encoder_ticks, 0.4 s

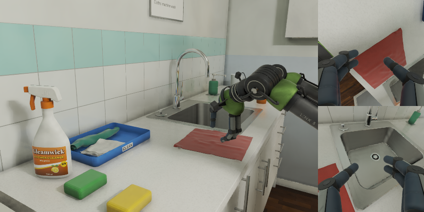R joints -8 7 108 6 -60 93, 676 -212 138, 71 -48 -52, -40 -88 26, 53, tips 0 -36 146, 12 34 147, -12 35 147. L joints -2 4 115 26 -62 154, 596 135 106, 34 -18 -92, 82 -44 38, 53, tips 0 36 145, 12 -34 147, -12 -34 147. Torso joints 694. Base. Camera 331 908 381, 53 -81 -24, -84 -55 1
1962,2132,3282,2117,1360,3108,53,0,-36,146,12,34,147,-12,35,147,2022,2092,3358,2343,1347,3804,53,0,36,145,12,-34,147,-12,-34,147,694,0,0,2048

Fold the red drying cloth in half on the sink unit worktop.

1973,2086,3326,2150,1345,3510,54,0,-36,146,12,35,147,-12,35,147,1998,2044,3388,2313,1364,3829,53,0,36,145,12,-35,147,-12,-35,147,694,0,0,2048
